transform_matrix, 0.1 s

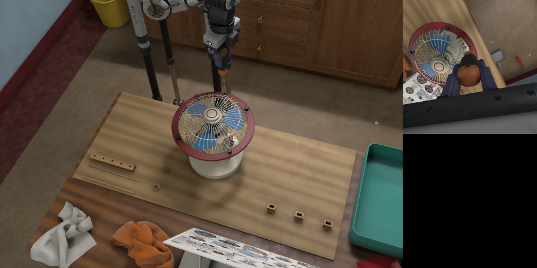R 543 282 373, 0 -2 -100, -89 45 -1, 31. Base. Camera 1413 462 1297, -54 -17 -83, -19 98 -8
matrix: -0.451 -0.892 0.005 0.543 -0.892 0.451 -0.018 0.282 0.014 -0.012 -1.000 0.373; gripper: 0.031
base: 0.000 0.000 0.000

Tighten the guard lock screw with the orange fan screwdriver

matrix: -0.775 -0.632 0.008 0.543 -0.632 0.775 0.004 0.285 -0.008 -0.002 -1.000 0.370; gripper: 0.000
